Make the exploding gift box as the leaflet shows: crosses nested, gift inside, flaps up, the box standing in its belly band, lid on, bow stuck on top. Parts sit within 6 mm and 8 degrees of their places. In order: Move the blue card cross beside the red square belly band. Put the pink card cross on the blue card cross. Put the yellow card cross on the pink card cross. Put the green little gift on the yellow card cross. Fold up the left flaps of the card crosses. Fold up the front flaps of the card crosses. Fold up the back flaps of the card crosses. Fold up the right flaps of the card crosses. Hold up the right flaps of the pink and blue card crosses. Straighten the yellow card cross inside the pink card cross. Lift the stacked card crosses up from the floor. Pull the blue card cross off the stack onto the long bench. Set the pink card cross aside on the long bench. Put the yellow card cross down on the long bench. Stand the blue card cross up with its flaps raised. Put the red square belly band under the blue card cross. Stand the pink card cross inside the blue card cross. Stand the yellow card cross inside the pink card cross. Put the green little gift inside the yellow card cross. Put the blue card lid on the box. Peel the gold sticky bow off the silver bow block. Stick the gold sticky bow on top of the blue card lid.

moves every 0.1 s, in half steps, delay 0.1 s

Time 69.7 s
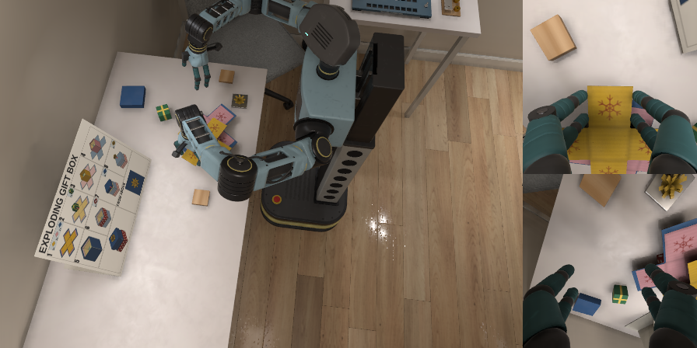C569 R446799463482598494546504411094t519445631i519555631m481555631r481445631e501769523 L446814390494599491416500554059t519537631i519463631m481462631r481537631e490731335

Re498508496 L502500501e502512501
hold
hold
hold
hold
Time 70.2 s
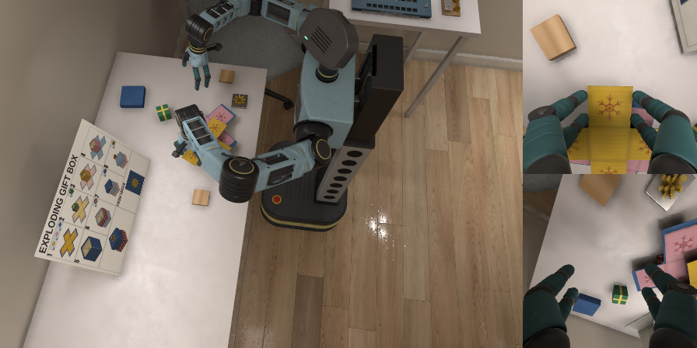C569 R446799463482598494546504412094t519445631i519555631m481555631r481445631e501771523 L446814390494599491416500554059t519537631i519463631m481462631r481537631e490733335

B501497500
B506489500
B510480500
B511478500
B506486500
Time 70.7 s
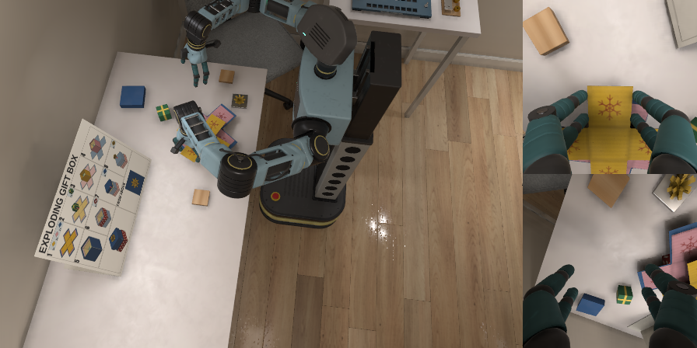C569 R444799468482598495546504412094t519445631i519555631m481555631r481445631e499771527 L444814395494599491416500554059t519537631i519463631m481462631r481537631e489733339

hold
hold
hold
hold
hold
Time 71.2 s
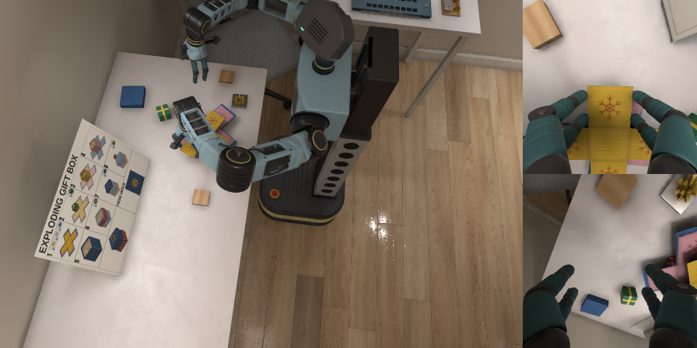C569 R444799470481598495547504412094t519445631i519555631m481555631r481445631e498771531 L444814397494599491416500554059t519537631i519463631m481462631r481537631e488733343

hold
hold
hold
hold
hold
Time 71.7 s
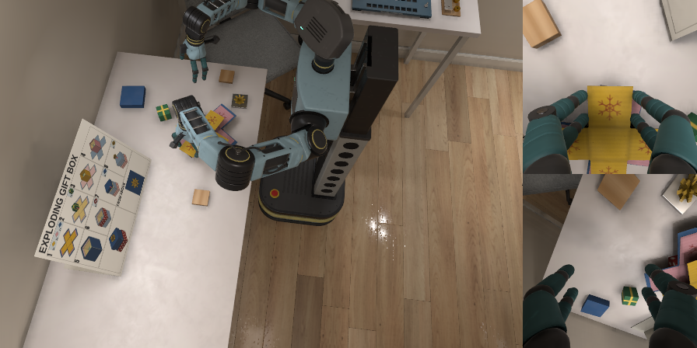C569 R444799471482598494546504412094t519445631i519555631m481555631r481445631e498771531 L444814398494599491416500554059t519537631i519463631m481462631r481537631e488733343

L503500507500502500500
L504502512499506502500
L507504519499510502500
L507506526496512502500
L506506530496514502500
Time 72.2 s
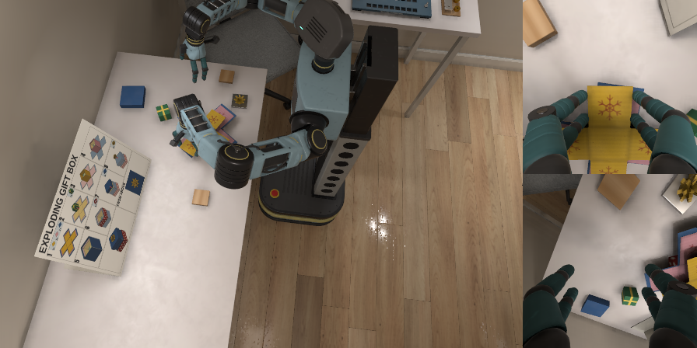C569 R443799471482598494546504412094t519445631i519555631m481555631r481445631e498771531 L444815400493599491418500557059t519537631i519463631m481462631r481537631e487733344

L506506530496516502500
L506506528499514502500
L506506523499512502500e487510516
L505504518499508502500
L504504512499506502500e489514505
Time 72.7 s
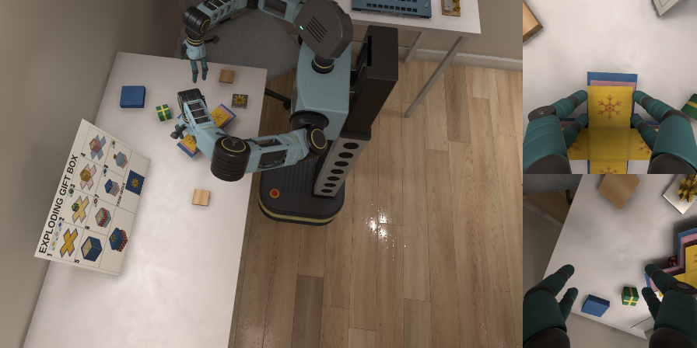C569 R443799471482598494546504412094t519445631i519555631m481555631r481445631e498771531 L445816405491599489424500565059t519537631i519463631m481462631r481537631e485732349

L502502508
L502500504
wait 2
L503500499
L503502499
L503504499
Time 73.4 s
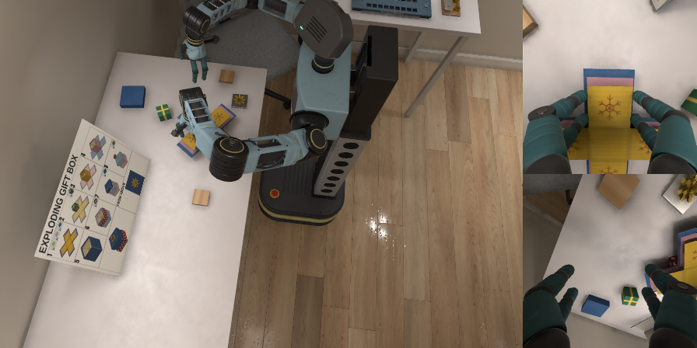C569 R443799471482598494546504412094t519445631i519555631m481555631r481445631e498771531 L445817407490599489425500566059t519537631i519463631m481462631r481537631e484734349

L503504499499502502500
hold
L504502501e494508501
hold
hold
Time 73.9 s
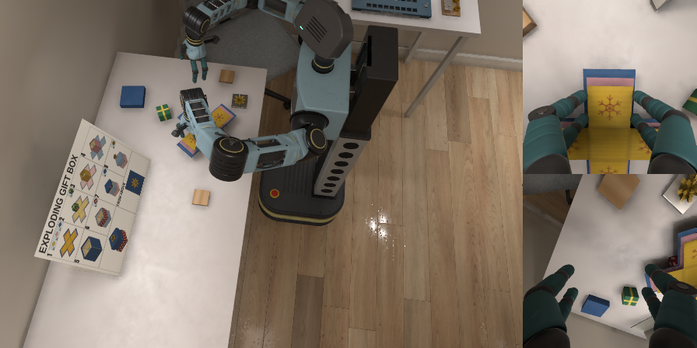C569 R443799471482598494546504412094t519445631i519555631m481555631r481445631e498771531 L445818407490599489426500567059t519537631i519463631m481462631r481537631e483734350

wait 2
Lm500501500r500499500
Lm500499500r500499500
Lt500502500i500498500m500498500r500502500
Lt500505500i500495500m500496500r500505500
Lt500511500i500489500m500490500r500511500
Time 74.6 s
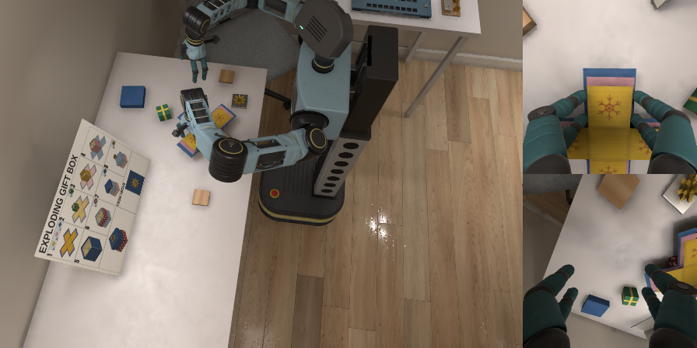C569 R443799471482598494546504412094t519445631i519555631m481555631r481445631e498771531 L445818407490599489426500567060t519538631i519462631m481461631r481538631e483735349

Lt500514500i500486500m500487500r500514500
hold
hold
hold
hold
hold
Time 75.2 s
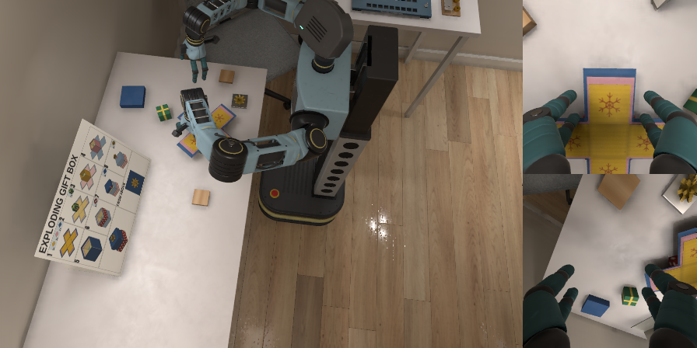C569 R443799471482598494546504412094t519445631i519555631m481555631r481445631e498771531 L445818407490599489426500567090t519553631i519447631m481448631r481553631e483735349

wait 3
R494500491t500511500i500489500m500489500r500511500 L500488500
R484502480499502502500 L498474499
R471508464498506503500t500511500i500489500m500490500r500511500 L499456494
R461512453498508503500t500501500i500500499m500501500r500500499 L498446489500498500500
R455512444498508503500t500504500i500494500m500495500r500506500 L498444477504494498500
R452512442497508505500t500504500i500496500m500497500r500504500 L499450466506488494500
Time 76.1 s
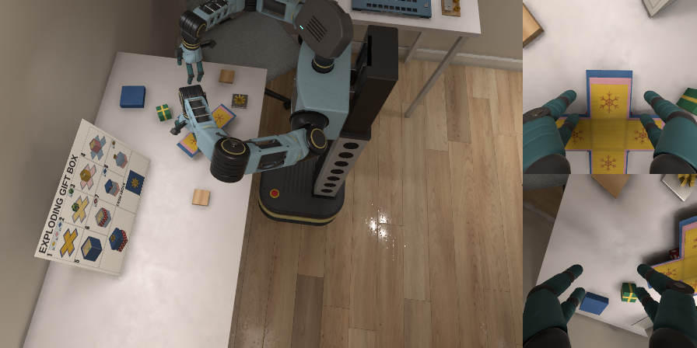C569 R439801466481598494544503410072t519456631i519545631m481545632r481455631e495771526 L445812406489599489426500567090t519553631i519447631m481447631r481553631e485733348

R451512439497508505500i500495500r500505500 L499458451509482494500
R451512439497510505500t500503500i500497500m500497500r500503500 L500464442512478493500e531512446
R451514439497510505500 L500468438513476492500
R450514441496510507500t500505499i500492499m500492499r500508499 L500470435513474492500
R450514441496508507500t500501500i500498500m500499500r500502500 L500472435513474492500
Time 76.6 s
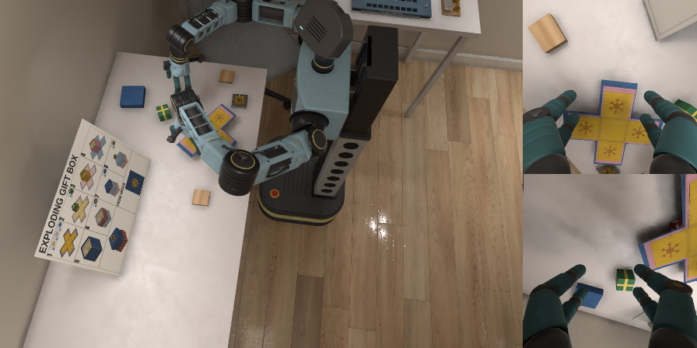C569 R429803454479597493539502408063t519461631i519540631m481541632r481460631e490771513 L444804397494600495418499557090t519553631i519447631m481447631r481553631e491733338

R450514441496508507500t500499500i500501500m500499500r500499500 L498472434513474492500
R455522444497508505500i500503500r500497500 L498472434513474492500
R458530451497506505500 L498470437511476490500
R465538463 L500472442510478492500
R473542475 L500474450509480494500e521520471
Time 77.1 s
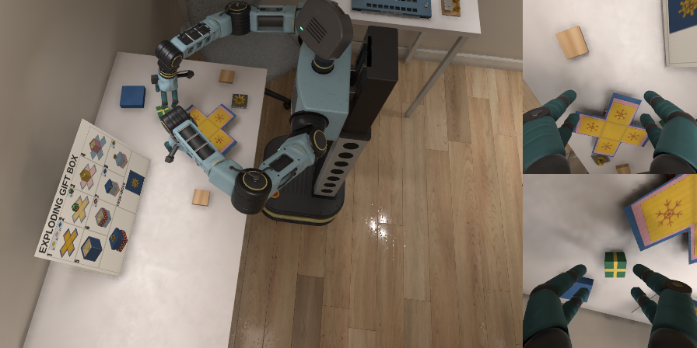C569 R419808442476597492533501406062t519461631i519539631m481539631r481461631e487770498 L444798383501600504409499541090t519553631i519447631m481447631r481553631e499736328

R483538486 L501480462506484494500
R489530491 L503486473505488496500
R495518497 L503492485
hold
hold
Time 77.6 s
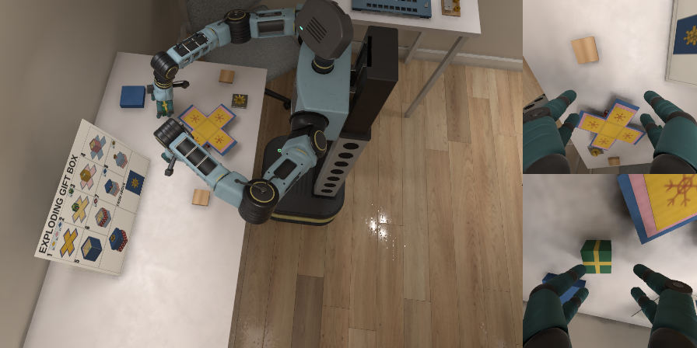C569 R414815438475596492533501406062t519461631i519539631m481539631r481461631e486772492 L444794375504599510405500531090t519553631i519447631m481447631r481553631e503739323

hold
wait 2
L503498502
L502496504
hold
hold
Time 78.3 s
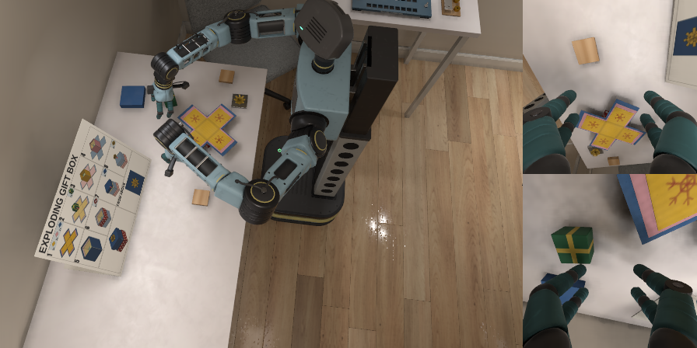C569 R414815438475596492533501406062t519461631i519539631m481539631r481461631e486772492 L444794375504599510405501531090t519553631i519447631m481447631r481553631e503739323

hold
R505496511500502500500
R507494519
R512490532500504500500
R515488543500504500500
R518490550500504500500
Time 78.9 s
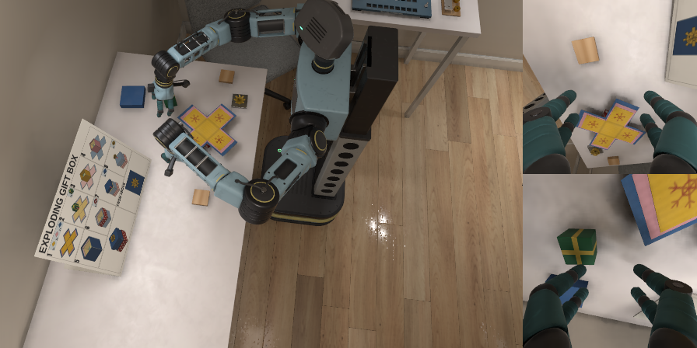C569 R415814440474596492532501405062t519461631i519539631m481539631r481461631e487772495 L444794375504599510405501531090t519553631i519447631m481447631r481553631e503739323

R516496551
R516502549
R513504542
R511504534
R508504524
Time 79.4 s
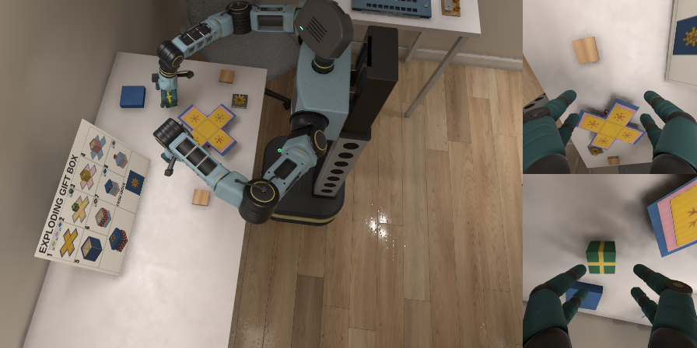C569 R417814450474596493530501405062t519461631i519539631m481539631r481461631e488774505 L444794375504599510405501531090t519553631i519447631m481447631r481553631e503739323

R507502514
hold
hold
hold
R503504502e498494499
R503510502
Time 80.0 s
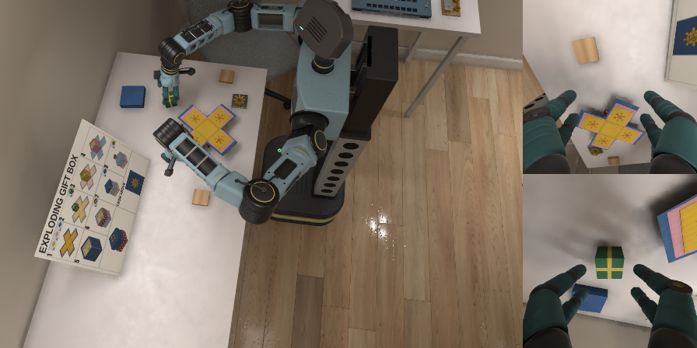C569 R418814453474596493530501405062t519461631i519539631m481539631r481461631e489775508 L444794375504599510405501531090t519553631i519447631m481447631r481553631e503739323

R502520504
R503528502
R503530502
R503530502
R503528502
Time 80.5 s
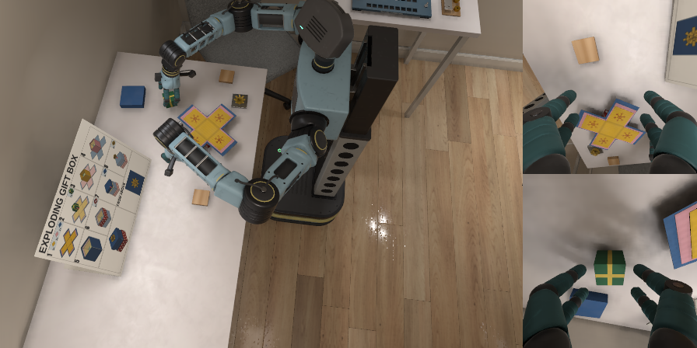C569 R419819453474596493530501405062t519461631i519539631m481539631r481461631e489776508 L444794375504599510405501531090t519553631i519447631m481447631r481553631e503739323

R503526502
R502520501
R502514501
R502508501
hold
